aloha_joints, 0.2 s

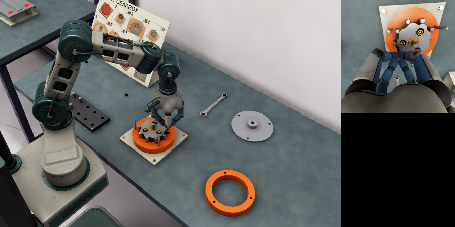R joints -59 101 20 100 0 60 -84, 436 -117 966, 0 0 -100, 74 68 0, 7, tips 0 -13 156, 14 0 158, 0 13 157, -12 0 158. Torso joints 594. Base. Camera -242 -740 1966, 52 46 -72, 67 -74 0
[-1.024, 1.756, 0.345, 1.753, -0.005, 1.044, -1.471, 0.05, 0.000, -0.013, 0.156, 0.014, 0.000, 0.158, 0.000, 0.013, 0.157, -0.012, 0.000, 0.158, 0.594, 0.000, 0.000, 0.000]

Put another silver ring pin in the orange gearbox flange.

[-1.068, 1.795, 0.378, 1.717, -0.005, 1.047, -1.466, 0.00, 0.000, -0.007, 0.153, 0.000, 0.001, 0.151, 0.000, 0.001, 0.151, 0.001, 0.001, 0.151, 0.592, 0.000, 0.000, 0.000]
